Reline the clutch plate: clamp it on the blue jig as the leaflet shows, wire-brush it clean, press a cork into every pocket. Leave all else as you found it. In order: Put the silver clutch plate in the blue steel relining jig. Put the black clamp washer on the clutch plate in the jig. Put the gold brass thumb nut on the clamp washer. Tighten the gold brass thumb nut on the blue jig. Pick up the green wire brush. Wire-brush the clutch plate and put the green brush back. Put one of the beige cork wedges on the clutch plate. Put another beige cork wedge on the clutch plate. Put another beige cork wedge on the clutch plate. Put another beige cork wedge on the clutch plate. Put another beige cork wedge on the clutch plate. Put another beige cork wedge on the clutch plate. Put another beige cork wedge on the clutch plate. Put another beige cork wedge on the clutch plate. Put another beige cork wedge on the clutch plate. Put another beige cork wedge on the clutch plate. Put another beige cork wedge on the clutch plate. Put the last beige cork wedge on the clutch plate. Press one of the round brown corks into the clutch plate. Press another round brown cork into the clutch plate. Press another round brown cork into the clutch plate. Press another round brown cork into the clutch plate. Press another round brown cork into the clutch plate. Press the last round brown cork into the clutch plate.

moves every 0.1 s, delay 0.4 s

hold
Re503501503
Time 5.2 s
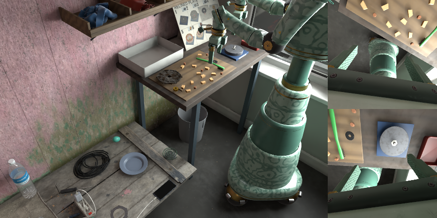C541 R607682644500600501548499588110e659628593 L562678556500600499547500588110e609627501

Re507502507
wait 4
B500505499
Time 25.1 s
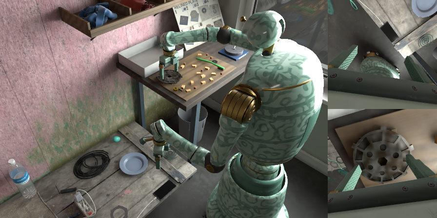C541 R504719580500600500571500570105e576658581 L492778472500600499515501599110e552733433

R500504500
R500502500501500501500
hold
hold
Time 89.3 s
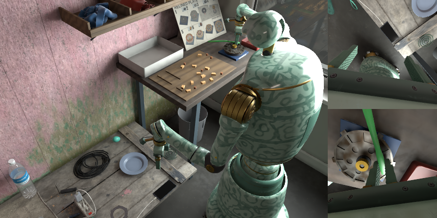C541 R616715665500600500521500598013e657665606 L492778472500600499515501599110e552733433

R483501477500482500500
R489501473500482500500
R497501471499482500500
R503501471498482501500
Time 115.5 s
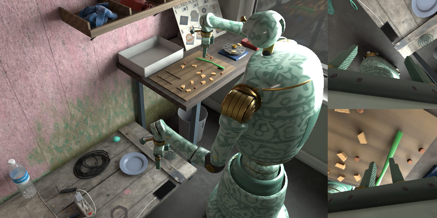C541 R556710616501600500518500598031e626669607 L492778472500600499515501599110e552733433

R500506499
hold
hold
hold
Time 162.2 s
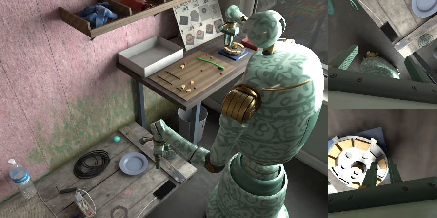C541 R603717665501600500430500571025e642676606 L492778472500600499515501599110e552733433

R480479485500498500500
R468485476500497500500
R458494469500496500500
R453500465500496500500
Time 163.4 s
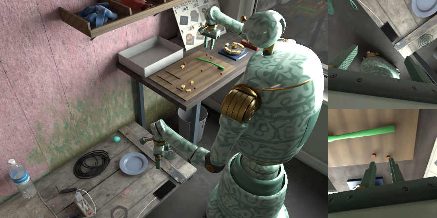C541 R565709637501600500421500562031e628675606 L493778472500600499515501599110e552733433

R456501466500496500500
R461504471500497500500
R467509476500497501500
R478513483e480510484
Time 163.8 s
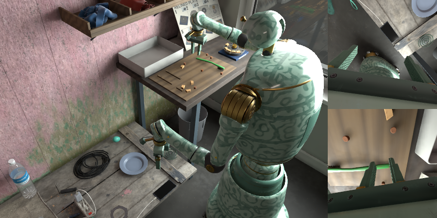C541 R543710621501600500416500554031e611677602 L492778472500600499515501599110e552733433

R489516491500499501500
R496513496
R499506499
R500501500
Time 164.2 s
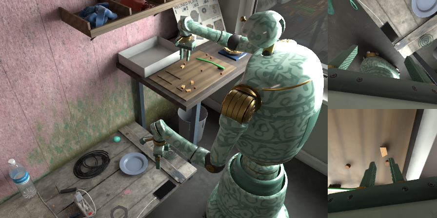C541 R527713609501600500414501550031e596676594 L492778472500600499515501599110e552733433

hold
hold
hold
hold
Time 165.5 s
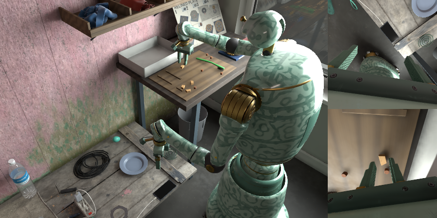C541 R525717608500600500413500550031e593680591 L492778472500600499515501599110e552733433

R501503500
R501501500
R500500500500500500478
R500500499
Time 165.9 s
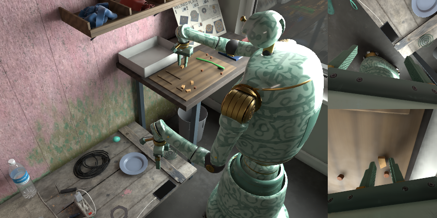C541 R525722608500600500413500548031e593682590 L492778472500600499515501599110e552733433

hold
hold
R501498500
R501488500
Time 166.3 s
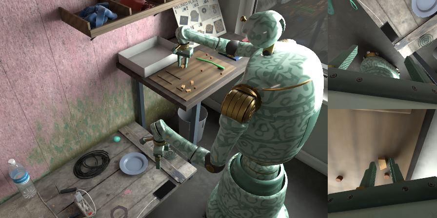C541 R525723608500600500412500548031e593683590 L492778472500600499515501599110e552733433

R503477501
R515471505500502500500
R530471511500503499500
R545480517500504499500e543486528
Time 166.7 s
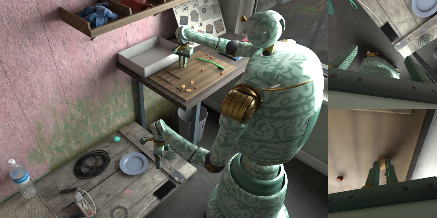C541 R525723608500600500413500549015e593683590 L492778472500600499515501599110e552733433

R556491521499505500500
R561497522498505500500
R562498522499505499500
R562498522499506499500
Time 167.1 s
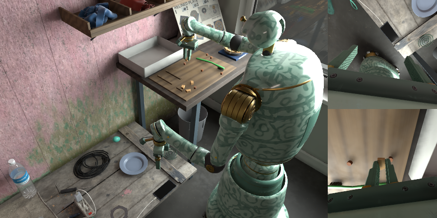C541 R534710612500600501414499551015e599678596 L492778472500600499515501599110e552733433

R562498522499506499500
R562497522499506499500
R561497522499506499500
R561498523500506500500
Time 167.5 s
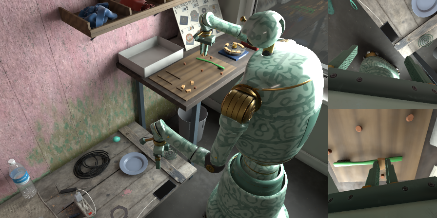C541 R560709622500600501418499558015e625675606 L492778472500600499515501599110e552733433

R561498523500506500500
R560497522500505499500
R557498520500504499500e538481487
R549502517500503500500
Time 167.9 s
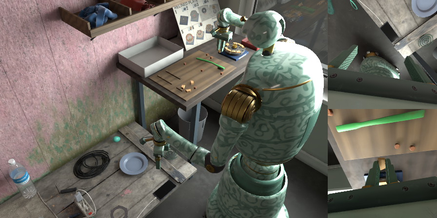C541 R587708632500600500424500565015e650671606 L492778472500600499515501599110e552733433

R539508514500503500500
R524513509
R511516504
R504510502
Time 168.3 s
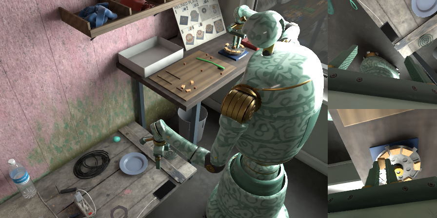C541 R613708641500600500429500570015e670664601 L493778472500600499515501599110e552733433

R501503500
hold
hold
hold
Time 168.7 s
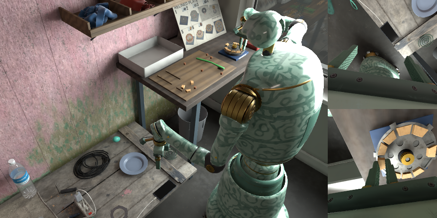C541 R622714645501600500430501571015e677658598 L492778472500600499515501599110e552733433

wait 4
R500501499500501500500
R500503500
R501505500
R501505499501500500500
R500503498
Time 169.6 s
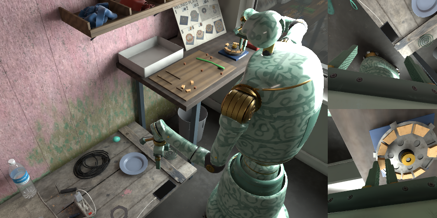C541 R622714645500600500430500572015e677657598 L492778472500600499515501599110e552733433

R498501498
R499502499
R500504500
hold
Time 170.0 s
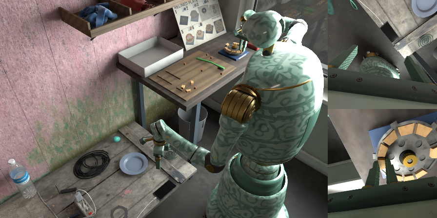C541 R622716645501600501431500572015e677657598 L493778472500600499515501599110e552733433

hold
R500502500
R499501500
hold
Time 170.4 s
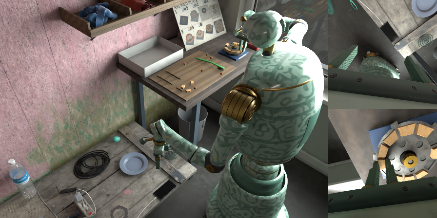C541 R622716644501600501431500572015e677657598 L492778472500600499515501599110e552733433

hold
R500501500500500500514
R500501500500500500510
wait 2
R499493499
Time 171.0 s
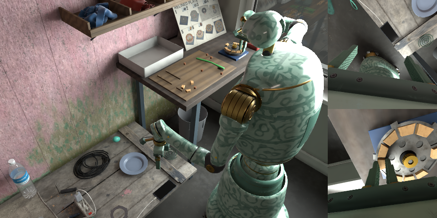C541 R622716644501600501431500572015e677658598 L493778472500600499515501599110e552733433

R498484498500499500500
R491478491500497500505
R479478481499495500500
R468485471499492500500
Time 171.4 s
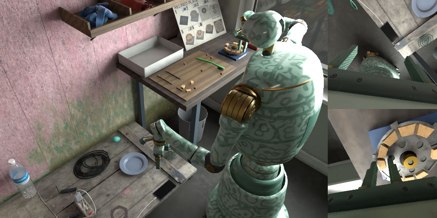C541 R622717645501600501431500572025e677658598 L492778472500600499515501599110e552733433

R460495463500489500500
R455500459500487500500
R454502458499486500500
R454502459499486500500
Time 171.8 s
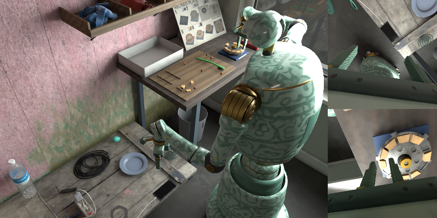C541 R617709640501600501428500569030e676658599 L493778472500600499515501599110e552733433

R454502459499485500500
R454501458500484500500
R455501458500484500500
R455502458499485500500
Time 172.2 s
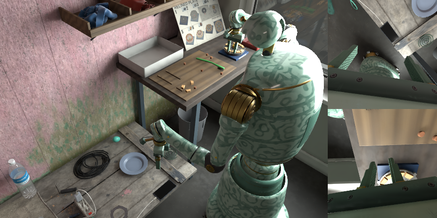C541 R598708623501600501416500554030e666668603 L492778472500600499515501599110e552733433

R454502458499485501500
R454501459500485501500
R455502459500486500500
R456502459499487500500e449496491
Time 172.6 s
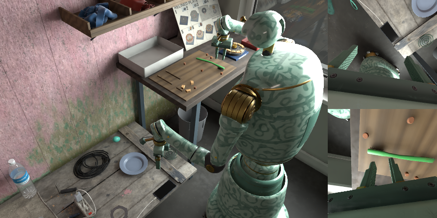C541 R578709604501600501405501533030e646675606 L492778472500600499515501599110e552733433

R457501461499488501500
R461504465499490501500
R468509471500492501500
R478513479500495501500
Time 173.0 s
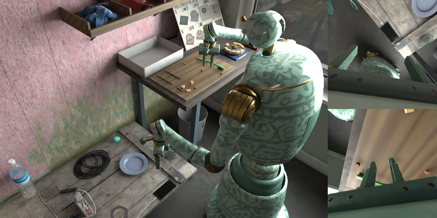C541 R557710586501600501401501510030e622677605 L492778472500600499515501599110e552733433

R488517488499497501500
R495515496
R499507499
hold
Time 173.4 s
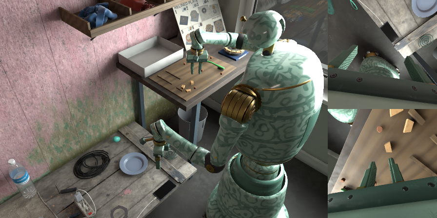C541 R540712570502600501400502494030e603677598 L492778472500600499515501599110e552733433

hold
hold
hold
hold
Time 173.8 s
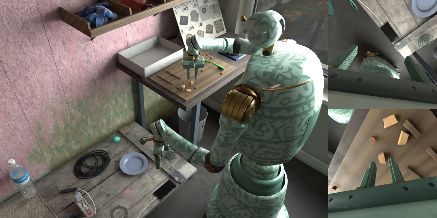C541 R536717567501600500400501491030e600681595 L492778472500600499515501599110e552733433

R501500500
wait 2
R501499500
hold
R500500500
R500505499
R501510497
R501511498e501512496
R500509499e501511496
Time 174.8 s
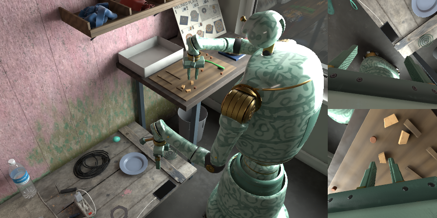C541 R537717567501600500400501492030e600682595 L492778472500600499515501599110e552733433

R500506500
R501504500
hold
R500500500500501500478
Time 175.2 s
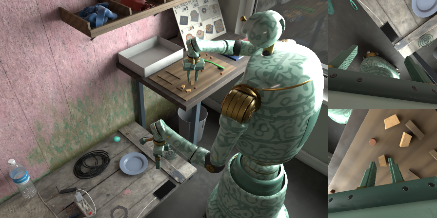C541 R537721567501600500400501492030e601685594 L492778472500600499515501599110e552733433

hold
hold
hold
R501498500
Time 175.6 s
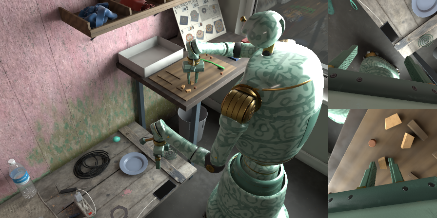C541 R537723567501600500400501491030e601687593 L492778472500600499515501599110e552733433

R501489500
R502479502
R508472510500501500500
R515471522500503500500
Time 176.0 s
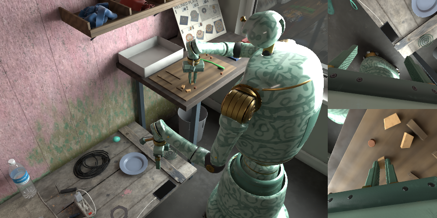C541 R537723567501600500400501492015e601687593 L492778472500600499515501599110e552733433

R524480536500504500500e529486518
R532491546500505500500e539496517
R535497550500505499500e543499514
R535498550500505499500
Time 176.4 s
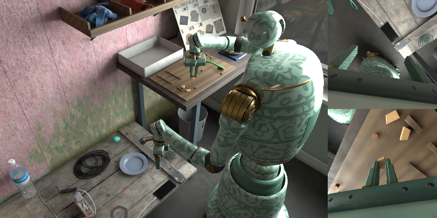C541 R539714570500600501400500494015e602680596 L492778472500600499515501599110e552733433

R535498550500506500500
R535498550500507500500
R534498551500507499500
R534498550501506499500e529499501
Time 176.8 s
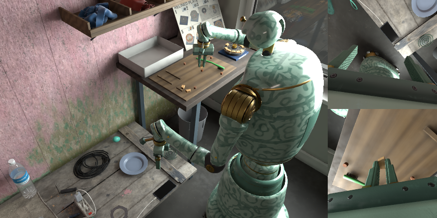C541 R553709591500600500400500501015e618676604 L492778472500600499515501599110e552733433

R535497550501506500500e526500499
R535497551501506500500
R534498551501506500500
R534498550501506500500
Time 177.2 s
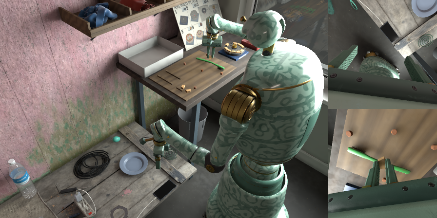C541 R568709613501600500401501511015e635675607 L492778472500600499515501599110e552733433

R533498549501505500500
R531499546501505500500
R526503538501504500500
R520509530
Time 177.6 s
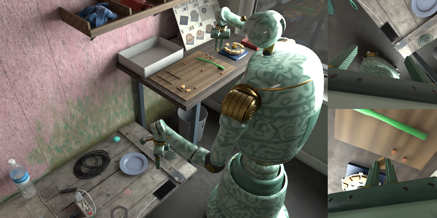C541 R583708636500600500402500520015e645674606 L493778472500600499515501599110e552733433

R513514519502501499500
R506516509
R501510503501501500500e498509498
hold
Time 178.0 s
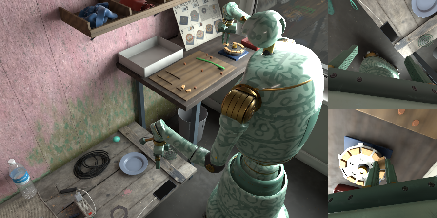C541 R596708655500600499404500526015e647673607 L492778472500600499515501599110e552733433

hold
hold
R500500499
hold
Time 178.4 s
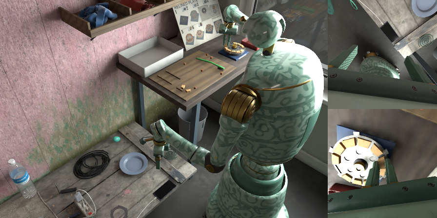C541 R599714659500600500404500528015e645676606 L493778472500600499515501599110e552733433

R500501500
R501503500
R501504500
R501504500
R500504499
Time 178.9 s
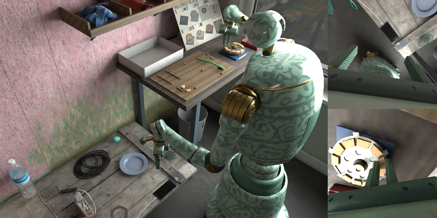C541 R599714659500600501404500528015e645676606 L492778472500600499515501599110e552733433

R499503497
R499504497
R500503499
R501503500
